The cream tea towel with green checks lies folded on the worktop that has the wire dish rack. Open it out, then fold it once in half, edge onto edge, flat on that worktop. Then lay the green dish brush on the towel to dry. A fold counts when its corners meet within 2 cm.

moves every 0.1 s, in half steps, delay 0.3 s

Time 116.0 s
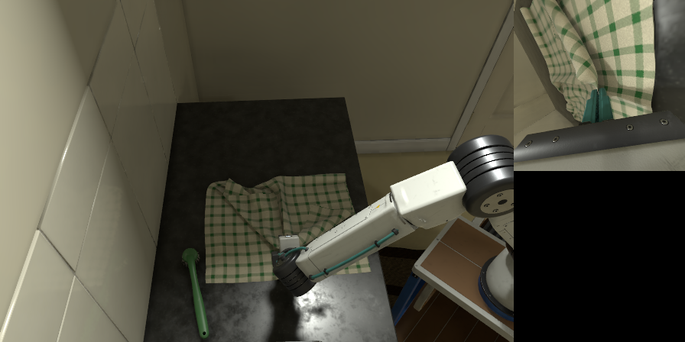C551 R510767401494574567506567426002

hold
R500500496
R501502491
R503504488501500498500
R502506485
R501508479
R502510478
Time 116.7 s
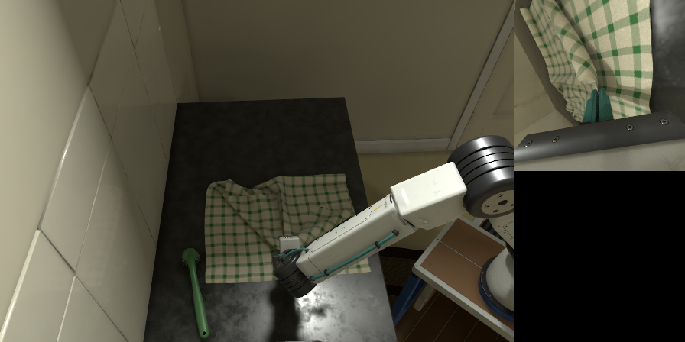C551 R510767400494574567506567426002

R503510479
R502508480
R501506487498500499500
R501504491
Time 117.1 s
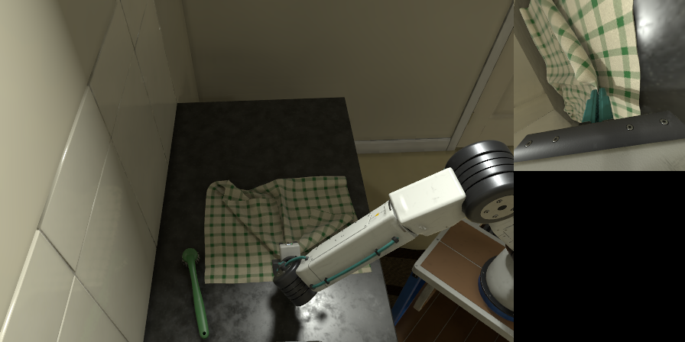C551 R510769395495574567507567426002

R500502496
hold
hold
R500500500500500500520
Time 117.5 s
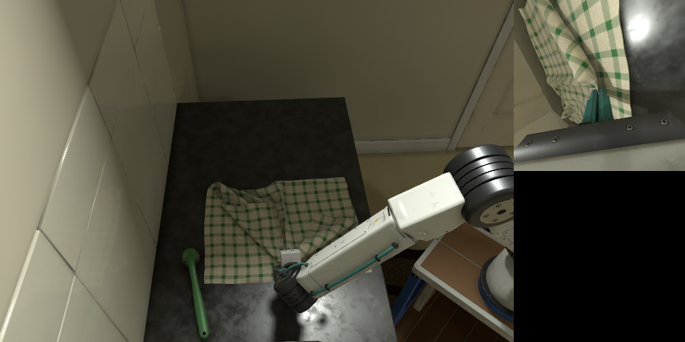C551 R510771393495574567507567426002

hold
hold
hold
hold
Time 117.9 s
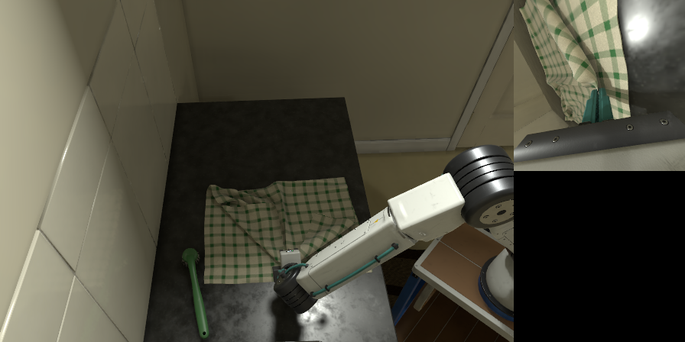C551 R510771393495574567507567426002

R499498497
R500494496
R502490492
R503488488
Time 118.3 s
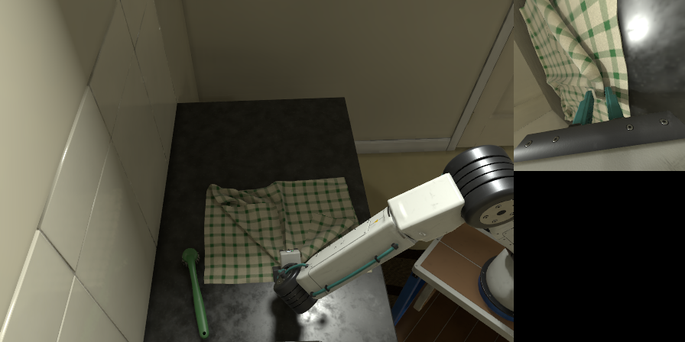C551 R510771392495574567507567426022

R501492491
hold
R502500501
hold
